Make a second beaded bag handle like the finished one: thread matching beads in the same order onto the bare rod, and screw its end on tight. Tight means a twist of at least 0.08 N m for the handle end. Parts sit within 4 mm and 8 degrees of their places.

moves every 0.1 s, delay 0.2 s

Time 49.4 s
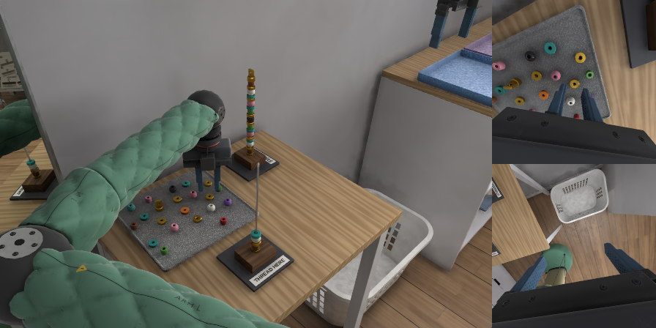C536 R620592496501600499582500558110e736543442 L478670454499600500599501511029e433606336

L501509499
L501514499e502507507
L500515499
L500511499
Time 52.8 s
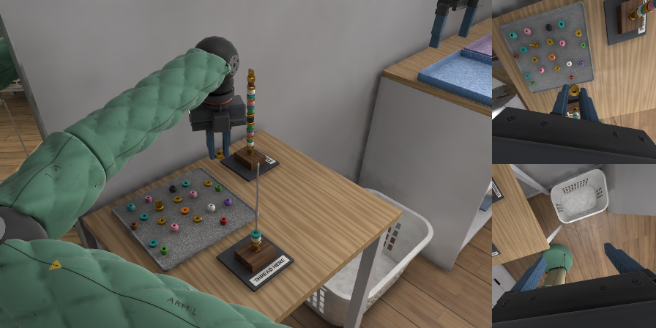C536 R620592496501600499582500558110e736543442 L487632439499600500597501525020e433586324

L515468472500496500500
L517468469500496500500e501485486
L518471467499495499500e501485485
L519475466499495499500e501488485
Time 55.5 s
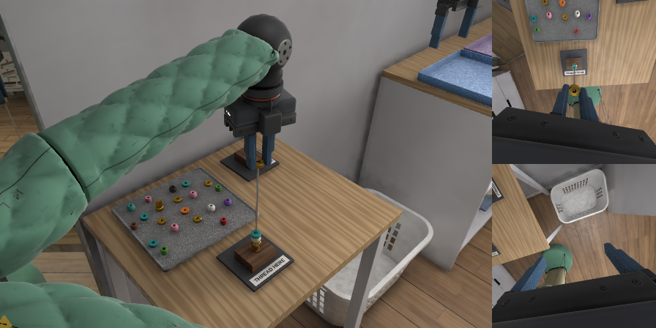C536 R620592496501600499582500558110e736543442 L505615405500600499591501541020e431578305

L500503498
hold
hold
hold
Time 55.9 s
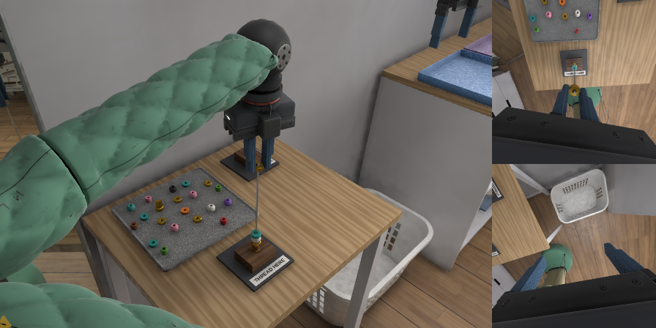C536 R620592496501600499582500558110e736543442 L505617405500600499591501541020e431578304

L500499499501500500509
hold
hold
hold
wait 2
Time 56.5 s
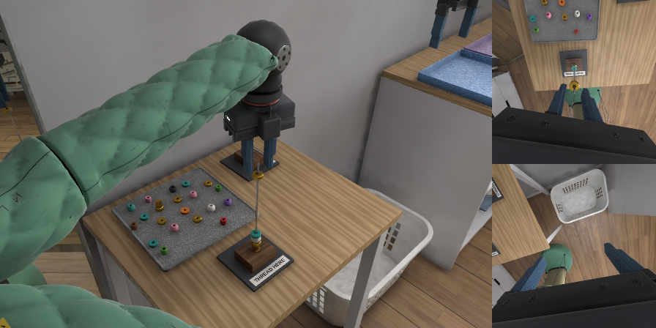C536 R620592496501600499582500558110e736543442 L505617405500600500591500541029e431578304

hold
hold
L500493499
L498487500
L493482507
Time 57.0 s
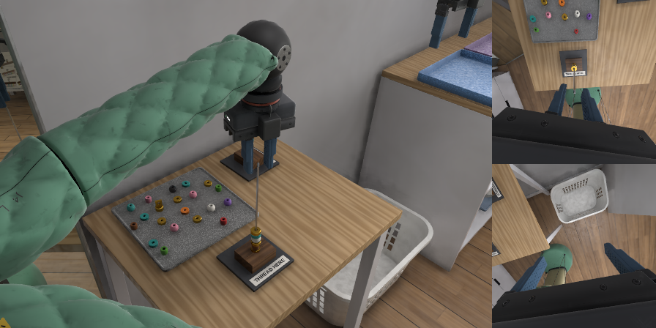C536 R620592496501600499582500558110e736543442 L505616405500600500591500541029e431578304

L487482516
L479492526
L473505532e501505520
L473516534e501509521
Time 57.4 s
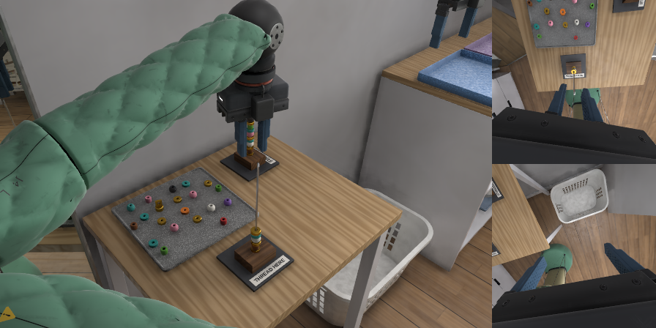C536 R620592496500600499582500558110e736543442 L500610413500600500591500541029e432577308

L474521533500500501500e501512522
L474527532e500516523
L476528530501500500503e500516521
L477531528
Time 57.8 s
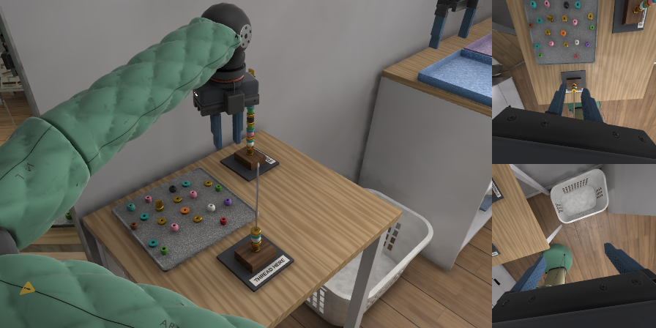C536 R620592496501600499582500558110e736543442 L489619428499600499591501541029e432581316

L478532527501500501500
L478535526
L479537524501500501503e501519520
L482539523501500500497e502519520
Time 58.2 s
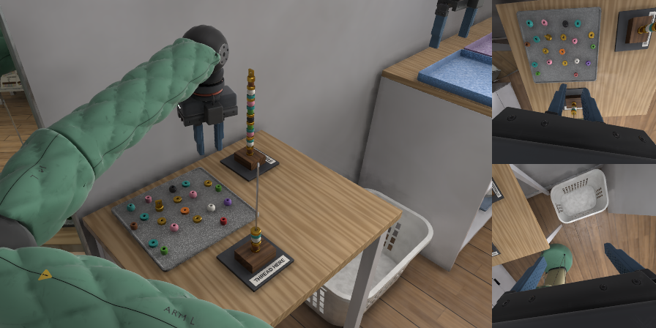C536 R620592496501600499582500558110e736543442 L479634441499600499591501541032e432588323

L483539521e502520520
L484540519e502522519
L486539517e502521518
L490537513e502520515
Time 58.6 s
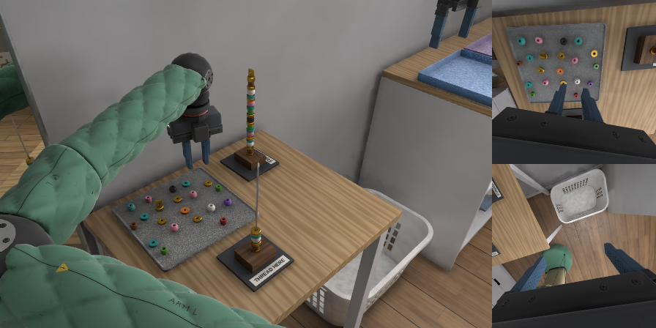C536 R620592496501600499582500558110e736543442 L471651451500600499591501542029e433596330

L493531508
L495526504500500501503
L497518502
L500512500
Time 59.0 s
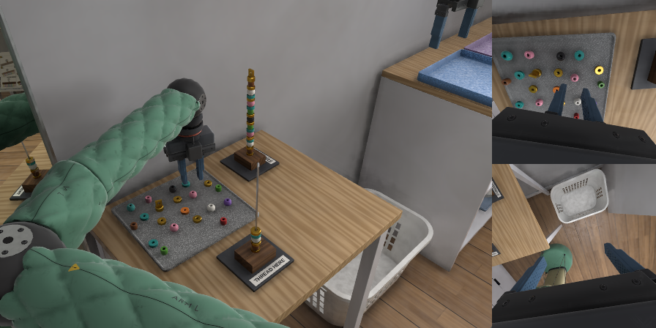C536 R620592496501600499582500558110e736543442 L468666455499600499591501542029e433603333

L500507499501500500497
L500502499
hold
hold
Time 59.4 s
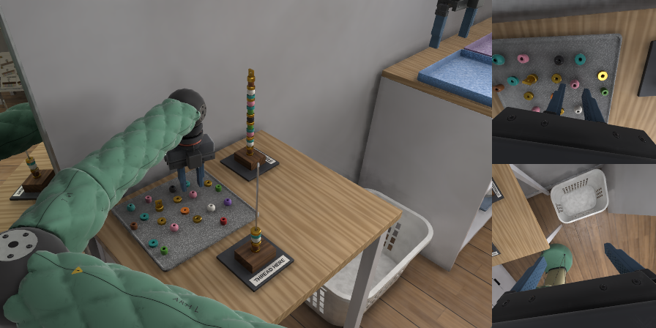C536 R620592496501600499582500558110e736543442 L468670456499600500591501541029e433605334

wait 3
L500503499500500500503
L500508500
L501513500500500500497
L501514500
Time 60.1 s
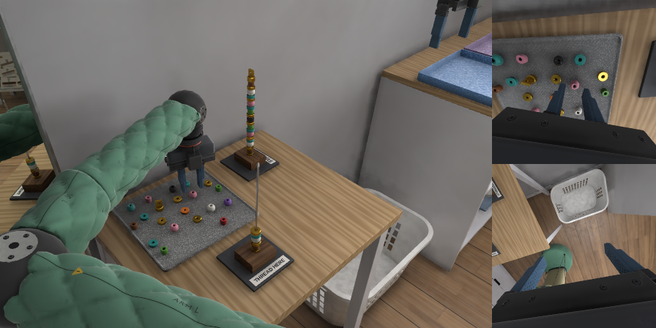C536 R620592496501600499582500558110e736543442 L468672456499600500591501541032e433606334

L500510499e502506506
L499504499e502502506
hold
L500500499500500500497
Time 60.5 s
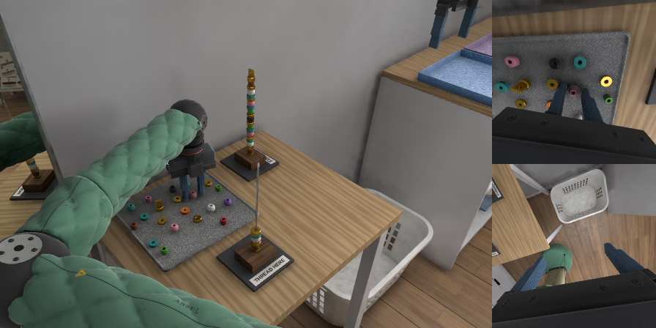C536 R620592496501600499582500558110e736543442 L468677456499600500591501541029e433608335

hold
L500499499500500500497
hold
L500498498500500500497
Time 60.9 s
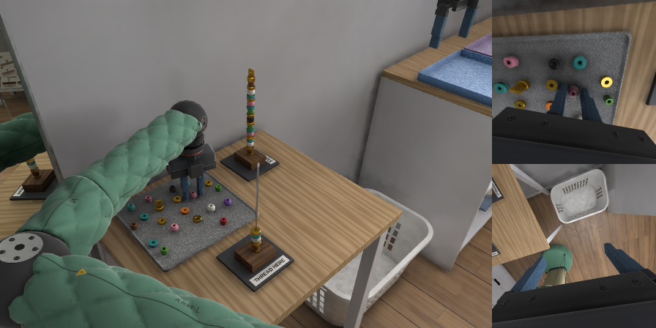C536 R620592496501600499582500558110e736543442 L468678456499600499591501541023e433608335

hold
L500498499501500500497
L500499499
hold
